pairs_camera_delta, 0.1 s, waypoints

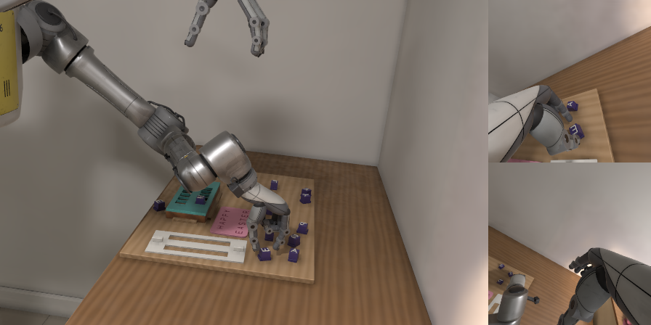R -34 -208 912, -9 94 33, 96 17 -22, 104, tips 9 -10 133, 25 112 135, 7 113 135, -11 113 131. L 49 179 1146, -9 94 33, -95 1 -30, 16, tips 15 -28 135, 16 -73 136, 7 -47 80, -11 -43 71. Base. Camera 1431, 9 -94 -33

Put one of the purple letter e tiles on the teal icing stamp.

R: position x=+0 y=+0 z=+0 | L: position x=+0 y=+3 z=+1 rotation rx=+0.4 ry=+0.4 rz=+0.4 grip=-1 thumb thumb_x=+0 thumb_y=+0 thumb_z=+0 index index_x=+0 index_y=+0 index_z=+0 middle middle_x=+0 middle_y=+0 middle_z=+0 ring ring_x=+0 ring_y=+0 ring_z=+0 | base forward=+0 left=+0 turn_left=+0.0
